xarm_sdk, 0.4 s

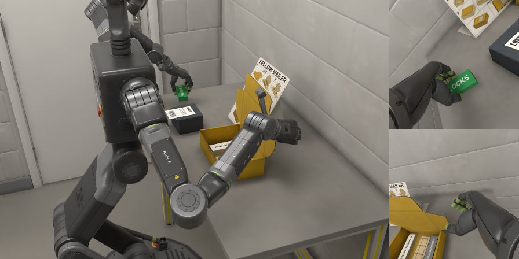R 438 -246 1045, 14 73 -67, 98 -19 -1, 47, tips 15 15 124, 21 77 125, 4 78 125, -13 78 122, -27 80 109. L 312 484 872, 3 0 -100, -99 17 -3, 37, tips 16 -18 124, 21 -70 126, 4 -70 125, -13 -69 122, -27 -66 109. Base. Camera -166 -1359 1802, 24 82 -51, 96 -29 -3
right.set_servo_cartesian([437.5, -246.0, 1045.3, -179.3, -48.0, 78.2])
right.set_gripper_position(419)
right.move_thumb(14.7, 15.3, 124.5)
right.move_index(21.3, 77.4, 125.3)
right.move_middle(4.1, 77.8, 125.2)
right.move_ring(-12.5, 78.2, 121.5)
right.move_little(-27.3, 80.2, 109.2)
left.set_servo_cartesian([312.4, 484.1, 872.2, -178.5, 0.3, -99.8])
left.set_gripper_position(325)
left.move_thumb(15.7, -18.4, 124.4)
left.move_index(21.1, -70.2, 125.5)
left.move_middle(3.7, -70.1, 125.0)
left.move_ring(-12.8, -69.4, 121.6)
left.move_little(-27.2, -65.6, 109.4)
base.move(0.0, 0.0, 0.0)

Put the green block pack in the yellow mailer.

right.set_servo_cartesian([437.5, -246.0, 1044.8, -179.2, -48.0, 78.2])
right.set_gripper_position(417)
right.move_thumb(14.7, 15.6, 124.5)
right.move_index(21.3, 77.6, 125.3)
right.move_middle(4.6, 78.1, 125.2)
right.move_ring(-12.5, 78.4, 121.5)
right.move_little(-27.2, 80.3, 109.1)
left.set_servo_cartesian([322.5, 432.1, 910.9, -178.0, 0.4, -113.4])
left.set_gripper_position(196)
left.move_thumb(16.5, -40.2, 119.5)
left.move_index(20.7, -57.3, 122.5)
left.move_middle(3.9, -64.4, 123.3)
left.move_ring(-12.0, -66.4, 121.3)
left.move_little(-27.5, -66.2, 109.4)
